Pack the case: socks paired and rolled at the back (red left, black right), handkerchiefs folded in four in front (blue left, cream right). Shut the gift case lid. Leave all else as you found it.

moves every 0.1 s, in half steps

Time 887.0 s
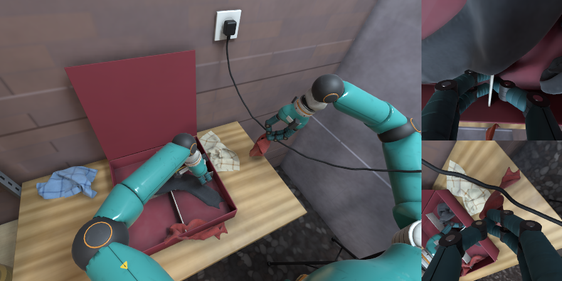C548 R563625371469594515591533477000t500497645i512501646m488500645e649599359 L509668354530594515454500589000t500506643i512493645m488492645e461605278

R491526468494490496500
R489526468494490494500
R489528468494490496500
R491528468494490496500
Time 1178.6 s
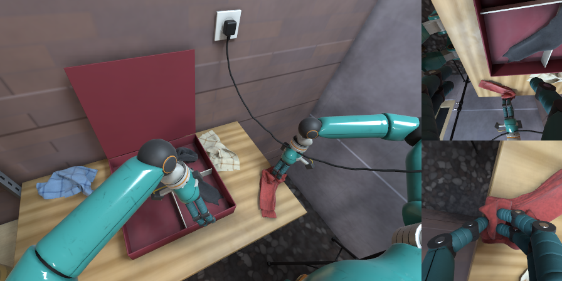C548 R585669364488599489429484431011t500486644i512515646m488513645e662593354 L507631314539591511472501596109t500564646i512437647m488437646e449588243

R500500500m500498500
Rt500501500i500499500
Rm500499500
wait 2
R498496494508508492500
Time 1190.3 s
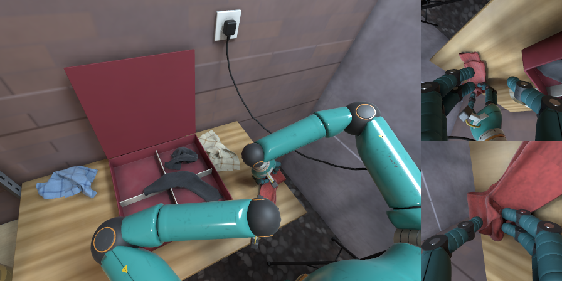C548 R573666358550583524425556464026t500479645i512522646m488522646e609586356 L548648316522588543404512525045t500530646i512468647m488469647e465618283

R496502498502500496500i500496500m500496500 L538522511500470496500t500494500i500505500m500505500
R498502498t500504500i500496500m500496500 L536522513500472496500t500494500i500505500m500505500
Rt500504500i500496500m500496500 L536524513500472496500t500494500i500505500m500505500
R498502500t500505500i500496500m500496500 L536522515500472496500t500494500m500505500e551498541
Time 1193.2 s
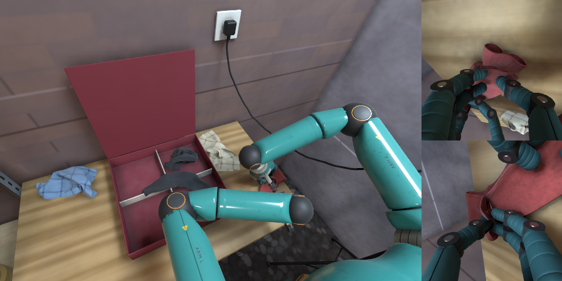C548 R572667358552581525427558465000t500492647i512507648m488506648e607586356 L568670333503587550405519473012t500515646i512486647m488486646e492624302

L482504490i500500499
L470504483t500501500
L464502479
L468502481t500502500
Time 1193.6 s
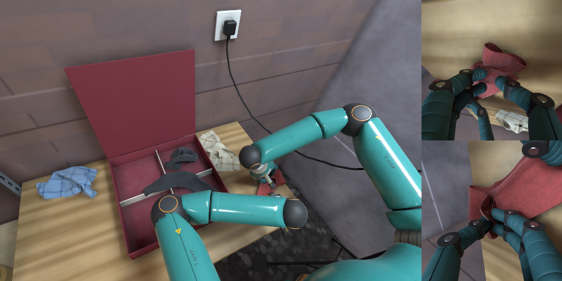C548 R572667358552581525427558465000t500492647i512507648m488506648e607587356 L563670331503587550405519474011t500514645i512486646m488486646e487624300

L482502488t500503501
hold
hold
R500498500498502508500
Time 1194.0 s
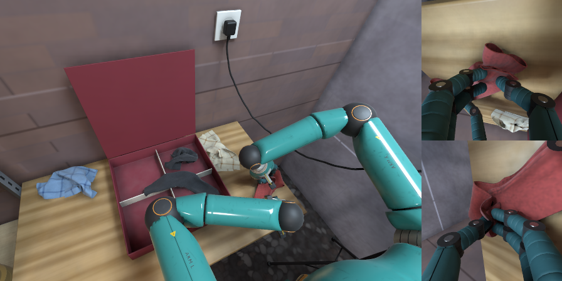C548 R572667358552581525427558465000t500492647i512507648m488506648e607587356 L561670329503587550405519474011t500514645i512486646m488486646e485624298

R498498500494504514500t500513494i500491496m500490495 Lt500503501
R498498500492504516500t500504496i500498497m500498497
R496498498492504518500t500501498i500500499m500500498 Li500501501
R494496500492508522500t500494499i500506499m500507499
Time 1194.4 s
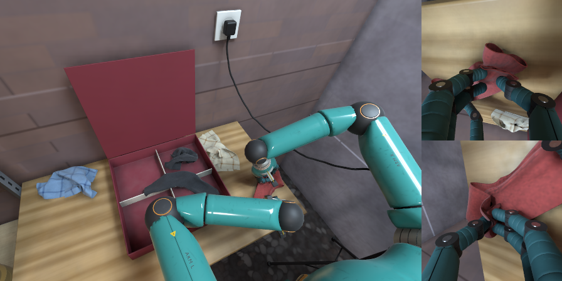C548 R571666358543588520419547464000t500491646i512508647m488507647e614586357 L561670329503587550405519473012t500515645i512486646m488486646e485624299

R494496500489510524500t500496499i500503499m500504499 Lt500503501
R494496502489510526500t500491499i500509500m500509500e546496505
R494496502489512526500t500496500i500504500m500504500
R494494500491512526500t500495500i500506500m500506500
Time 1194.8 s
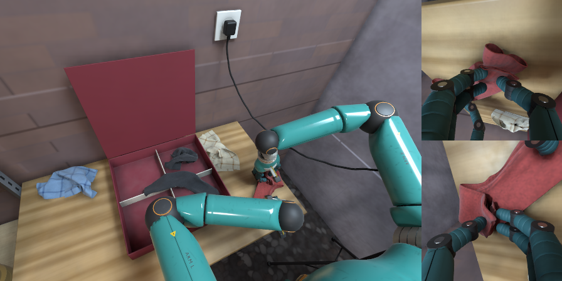C548 R569666357527596510409528469015t500483645i512515646m488515646e624585358 L561670329503587550405519474012t500515645i512486647m488486646e485624299

R492496500491510526500t500496500i500504500m500505500
R490496502491510526500t500496500i500505500m500505500
R492496502491512526500t500496500i500504500m500504500
R492498502493512526500i500503500m500503500 Lt500502501i500500499
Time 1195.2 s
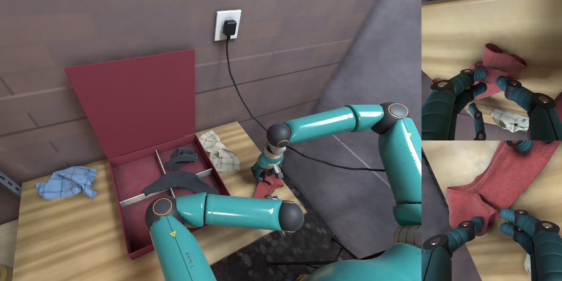C548 R567665357508600502403508475024t500479645i512520646m488520646e634587359 L561670329503587550405519474012t500515645i512486647m488486646e485624299

R492500504495512524500t500497500i500503500m500503500
R490500504495512524500
R490502502495512524500t500496500i500504500m500504500 Li500499500
R490506502495512524500t500497500i500503500m500503500e536506497
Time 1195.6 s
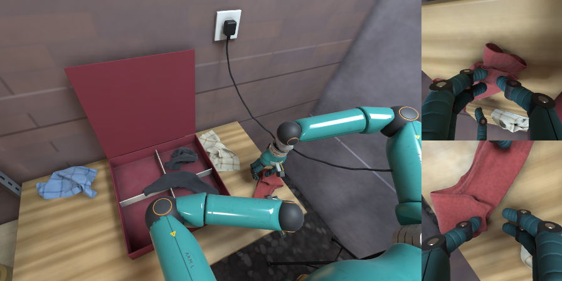C548 R564665358490599499402490484030t500476645i512523646m488523646e643589359 L561670329503587550405519474012t500515645i512486646m488486646e485624299

R492510504495512524500
R496506502498508516500
Lt500502501
hold
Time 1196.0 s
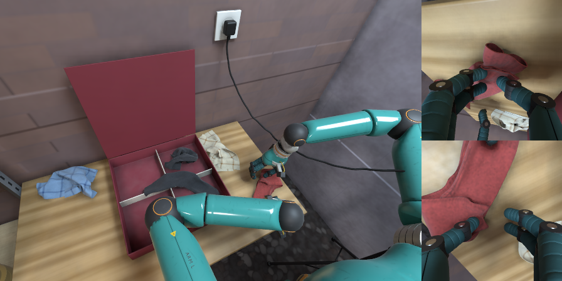C548 R563666358478598498403478490034t500474645i512525646m488525646e648590358 L561670329503587549405518473012t500515646i512486646m488486646e485624298

hold
hold
R502490494500500488500t500499500i500501500m500502500
R510480488503500476500t500497500i500503500m500503500 Li500500501
R528486493503500470500
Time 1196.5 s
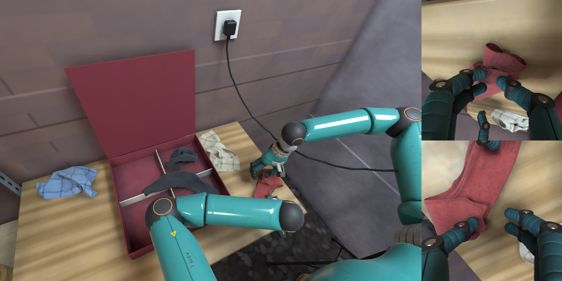C548 R564664357487599499401487490037t500473645i512526646m488527647e645588358 L561670329503587549405518473012t500515646i512486646m488486646e485624298

R548500501503500472500t500497500i500503500m500503500
R546510505
R532516505m500501500
R516522502500500502500
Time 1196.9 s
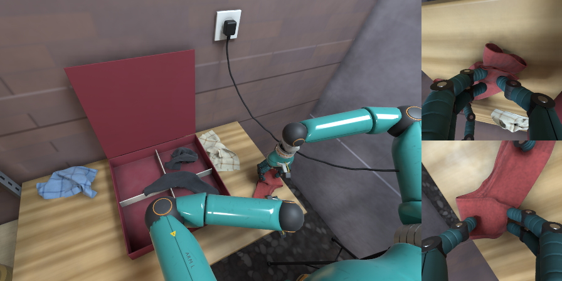C548 R573665357499600500401499490042t500470645i512529647m488529647e646588358 L561670329503587549405518473012t500515646i512486647m488486646e485624298

R504524500
R500516500e500500500
R500506500t500503500i500497500m500497500
R504500500500500502500t500504499
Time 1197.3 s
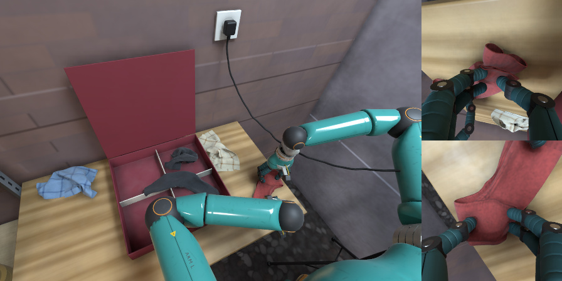C548 R574669357498600500401498490041t500470645i512528646m488529647e647589358 L561670329503587550405519473012t500515646i512486647m488486646e485624299

R506500502t500508498i500494499m500494499
R506502500500500502500t500511497i500491498m500491498 Li500500499
R506502500t500510498m500492498
R508500500498500502500t500508499i500493499m500493499
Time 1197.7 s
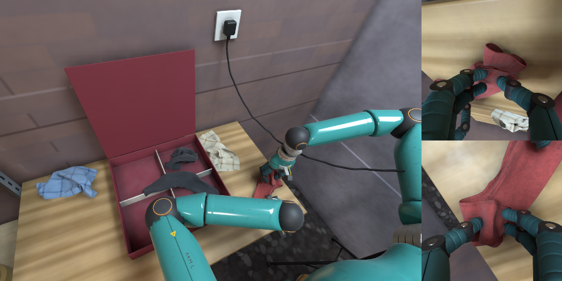C548 R575669357497600500401497490023t500481643i512521645m488521645e649589358 L561670329503587550405519473012t500515646i512486646m488486646e485624299

R508500500t500506499i500495499m500495499 Lt500502500
R506500500t500505499i500495499m500495499
R504500500t500504499i500495499m500495499
R504500500t500503500 Li500500501
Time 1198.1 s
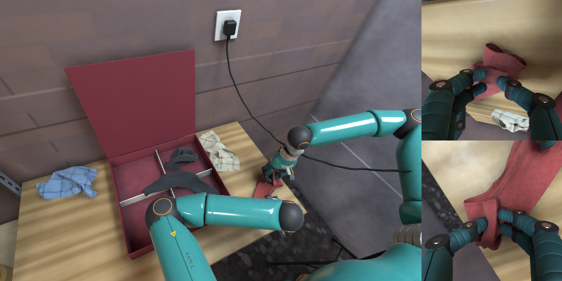C548 R577669357496600499401496490011t500487642i512515644m488515644e651589357 L561670329503587549405518473012t500515645i512486646m488486646e485624299

R502500500500500502500t500503500i500496500m500496500
Rt500503500
Rt500504499i500497500m500496500
Ri500497500
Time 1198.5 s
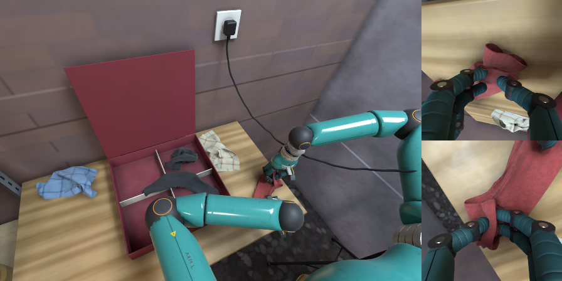C548 R577669357495600499401495490007t500489643i512513644m488513645e651589357 L561670329503587549405519473012t500515645i512486647m488486646e485624299

Rt500501500i500499500m500498500 Lt500501501i500499500
Rt500500501
R500500502500500498500t500501500i500498500m500498500
R498498502500500496500t500503499m500497499
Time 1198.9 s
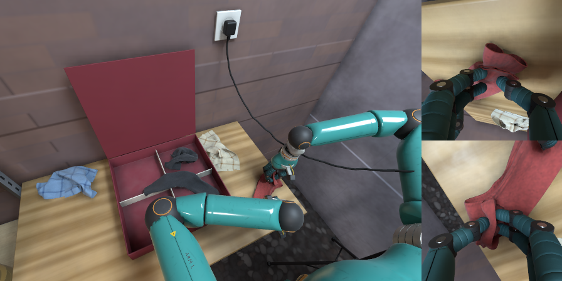C548 R577668357496600499401496490007t500488643i512512645m488512645e651589357 L561670329503587549405519473012t500515645i512486647m488486646e485624299

R498496500t500504499i500497500m500496499
R502496500502500498500i500497499
R504496500i500497499m500496499
Rt500504499i500497499m500496499 Lt500502501
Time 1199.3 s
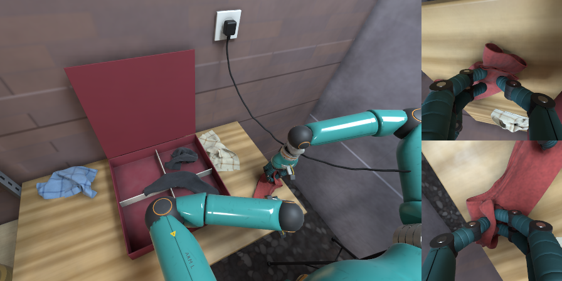C548 R577668357497600500401497490004t500490643i512510645m488511645e650588357 L561670329503587549405518473012t500515645i512486647m488486646e485624299

R502496500500500498500
R506488502500500490500i500497499
R510480502500500484500m500496499
R508480502502500480500t500504498i500497499
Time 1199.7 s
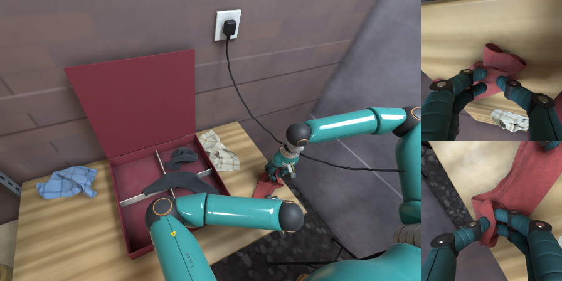C548 R579664358506600501401506490003t500490644i512510645m488511645e648587357 L561670329503587549405518473012t500515646i512486647m488486646e485624299

R504484500502500478500
R496492500502500478500m500496499
R490500498502500478500
R486504498502500478500
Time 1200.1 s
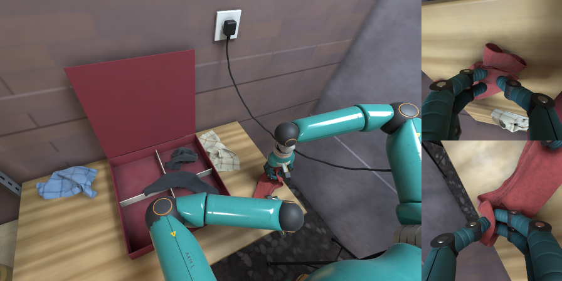C548 R578663357522598502403522490003t500490643i512509645m488510645e639585358 L561670329503587549405518473012t500515646i512486647m488486646e485624299

R486504500502500480500e442494501
R488504500502500480500
R490504498502500480500t500504499
R490506498502500478500
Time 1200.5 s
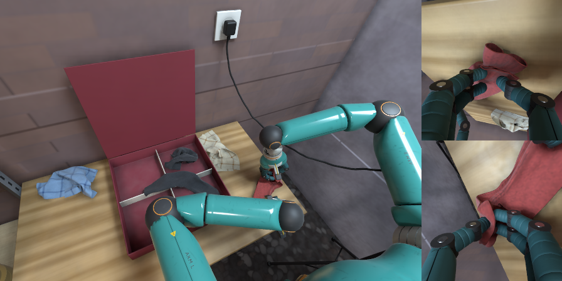C548 R576664357537593504408537491002t500490644i512509645m488510645e627585358 L561670329503587549405518473012t500515646i512486647m488486646e485624299

R490506500502500478500i500497500 Li500501500
R490506500502500480500t500505498m500496499
R492508500502500480500
R492508498502500480500i500496499m500495499
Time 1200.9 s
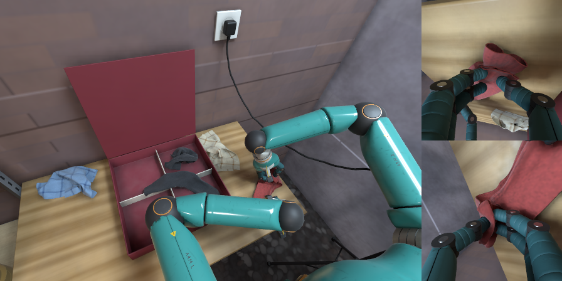C548 R575665357549587505414550492002t500490644i512509645m488510646e615587358 L561670329503587549405518473012t500515646i512486647m488486646e485624299

R492506498502500482500t500506498
R496504500500500490500
Li500499500
Rm500495498
Lt500502500
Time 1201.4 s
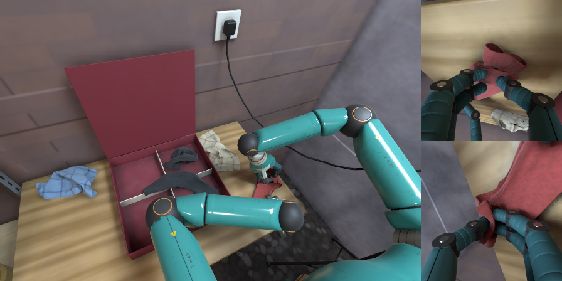C548 R574666357556582506418557492001t500490644i512508645m488509646e610589357 L561670329503587549405518473012t500515646i512486646m488486646e485624299

R498498500500500496500
R490498500502500486500e464500489
R484500498502500478500e438498479
R482506498503498476500e429500472
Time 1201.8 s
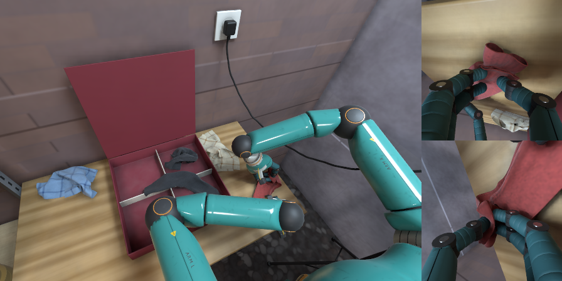C548 R573665357562578506422562492001t500490644i512508645m488509646e603589355 L561670329503587549405518473013t500516645i512486646m488486646e485624299

R486510500502500478500e439506475
Re466502485 Lt500502501
R498502500
R500500500
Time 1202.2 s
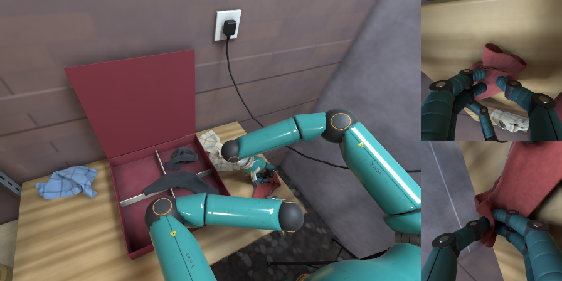C548 R571667357571570507430571493001t500490644i512508645m488509646e594589351 L561670329503587549405518473012t500515645i512486646m488486646e485624298

hold
R500500502500500502500 Li500500501
R500498500500500512500
R500496500498500522500i500496499
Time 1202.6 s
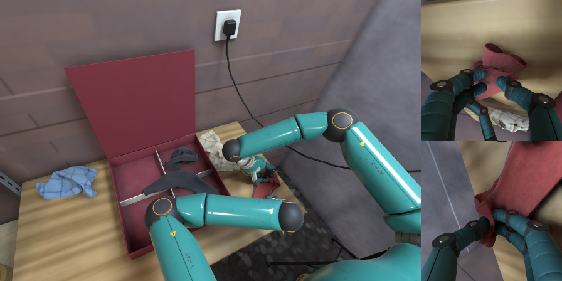C548 R570666357568573507428569493001t500490644i512508645m488509646e596588352 L561670329503587549405519473012t500515645i512486647m488486646e485624298

R500496500497500526500t500504498i500498499m500497499
R498498500497500524500t500499500i500502500m500501500 Lt500502501
R498498500497500524500t500497501i500504501m500502501
R498500500497500524500t500496501i500505501m500504501
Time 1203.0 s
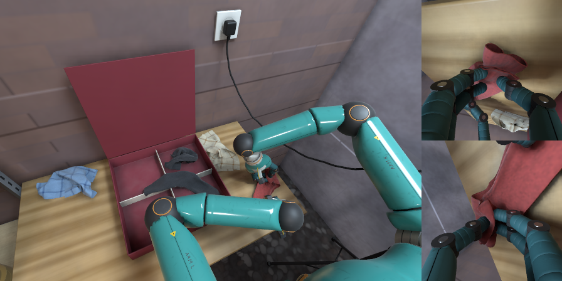C548 R570666357554584506416554492004t500489645i512510646m488510646e606584355 L561670329503587549405519473012t500515645i512486647m488486646e485624298

R500500500495500526500t500496501i500504501m500504501
R500500500495500526500t500496500i500504500m500504500 Lt500501501
R500500500497500524500t500498500i500502500m500502500
R500502500497500524500t500498500i500503500m500502500 Li500500499
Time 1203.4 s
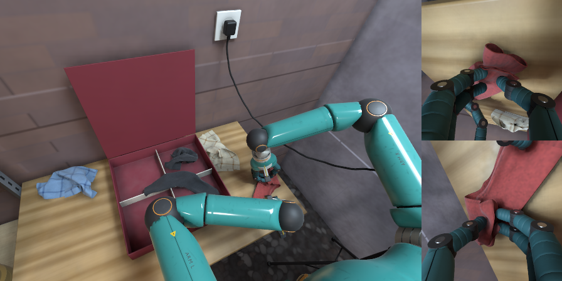C548 R569666357539592504408539491012t500484646i512514646m488514647e617583357 L561670329503587549405519473012t500515646i512486647m488486646e485624298

R502502500497500526500e552492503
R502502502497500526500t500498500i500503500m500503500
R500502502497500526500t500498500 Lt500502501
R500502502497500526500t500497500i500502500m500503500
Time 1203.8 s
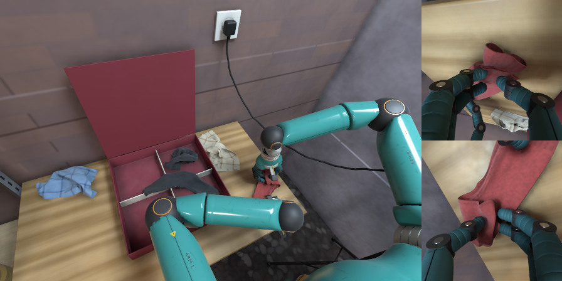C548 R569667357518598502402518490017t500482646i512517646m488517647e628582358 L561670329503587549405518473012t500515646i512486646m488486646e485624299

R500502500495500524500t500498500 Li500499500
R500502500498500522500t500498500i500502500m500502500 Li500499501
R500504500498500522500
R500502500498500520500t500499500
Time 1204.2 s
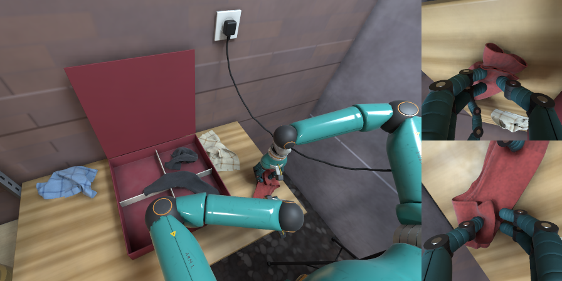C548 R569667357501600500401501490022t500480646i512519646m488519647e639584358 L561670329503587549405518473012t500515646i512486647m488486646e485624299

hold
R500502500
hold
hold
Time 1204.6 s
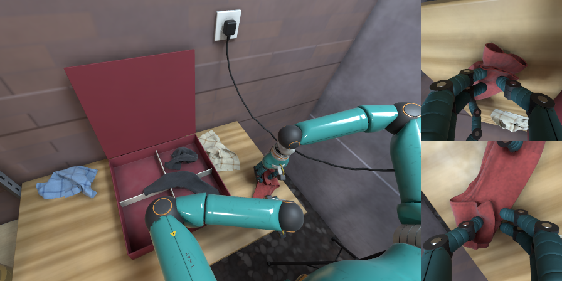C548 R568667357496600500401496490023t500479646i512519646m488519647e641585358 L561670329503587549405518473012t500515646i512486647m488486646e485624299

hold
hold
R500502500 Lt500502500
Li500501500
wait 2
R500496500500498494500t500498500i500501500m500501500
R500490498502496486500t500497500i500503500m500502500
